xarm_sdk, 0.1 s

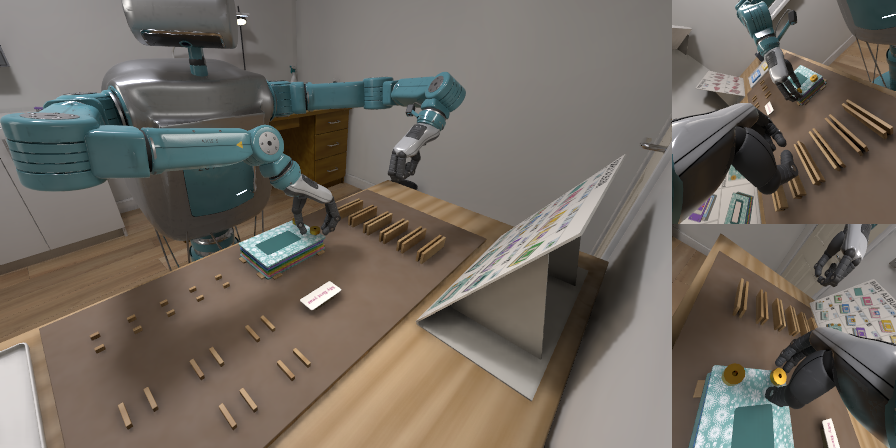R 492 44 862, 0 -1 -100, 56 83 -1, 34, tips 15 22 124, 24 71 125, 7 71 126. L 572 257 942, 0 0 -100, -1 100 0, 2, tips 18 -35 106, 18 -59 108, 6 -44 74. Base. Camera 932 -350 1230, -59 62 -52, 71 70 4
right.set_servo_cartesian([491.7, 44.3, 862.1, -179.6, 0.4, 146.1])
right.set_gripper_position(299)
right.move_thumb(15.1, 22.1, 124.5)
right.move_index(24.2, 70.8, 125.5)
right.move_middle(6.7, 71.0, 125.7)
left.set_servo_cartesian([571.5, 257.2, 942.4, 179.9, 0.2, -179.5])
left.set_gripper_position(16)
left.move_thumb(17.7, -34.7, 105.9)
left.move_index(18.3, -59.5, 107.7)
left.move_middle(6.4, -43.6, 74.1)
base.move(0.0, 0.0, 0.0)

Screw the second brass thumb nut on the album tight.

right.set_servo_cartesian([492.5, 44.7, 861.5, -179.7, -0.3, 165.9])
right.set_gripper_position(297)
right.move_thumb(15.2, 22.3, 124.5)
right.move_middle(6.8, 70.9, 125.8)
left.set_servo_cartesian([572.0, 257.3, 941.8, 179.9, 0.2, -179.5])
left.move_thumb(17.6, -34.6, 105.9)
left.move_index(18.2, -59.7, 107.8)
left.move_middle(5.8, -43.6, 74.4)
